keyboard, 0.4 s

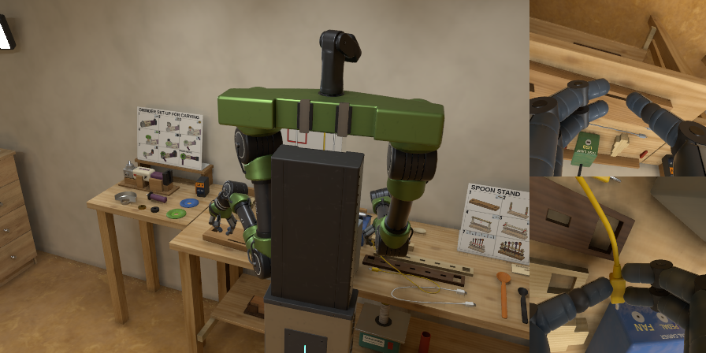R 446 1109 1720, -34 94 7, -93 -33 -12, 8, tips 0 -13 128, 12 12 130, -12 12 130. L -166 993 1655, 7 95 30, -98 0 22, 15, tips 0 17 145, 12 -16 146, -12 -16 146. Base. Camera 2030, 0 42 91, 100 0 0

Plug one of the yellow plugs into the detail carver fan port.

R> a24 f5 w26 e12 j3 x8
